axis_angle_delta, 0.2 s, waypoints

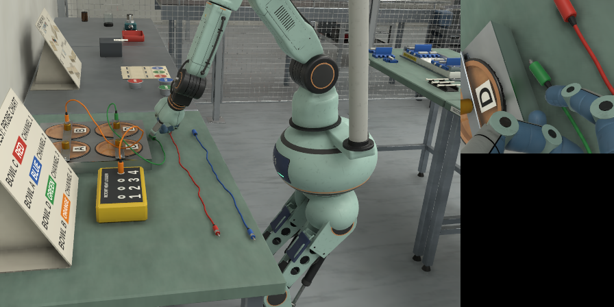R 442 -102 51, 31 -59 -75, -34 67 -66, 26, tips 0 28 102, 15 9 146, -15 9 147. Base. Camera 641 1574 689, -24 -89 -39, -97 24 5

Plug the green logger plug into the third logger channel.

position: 0.4 -1.3 -1.1; rotation: 0.00 0.00 -1.00 4.0; gripper: 2.6; thumb: 0.0 0.0 -0.1; index: -0.1 -0.1 0.0; middle: 0.0 0.0 0.0
base: 0.0 0.0 0.0
